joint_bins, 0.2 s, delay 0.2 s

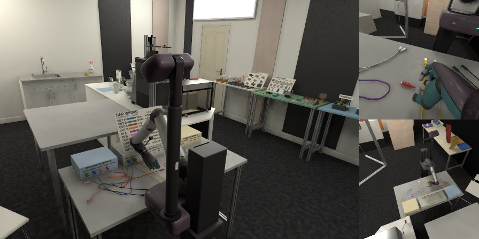R joints 11 61 13 76 148 -87 26, 490 -134 41, -2 -47 -88, -100 5 -1, 7, tips 18 31 106, 18 63 108, 7 43 74, -10 40 66, -21 39 60. Torso joints 705. Base. Camera -661 619 901, 73 -59 -34, -62 -79 4

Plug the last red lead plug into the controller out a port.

128 128 128 127 128 128 129 18 128 128 128 128 128 128 128 128 128 128 128 128 128 128 128 128 128 128 128
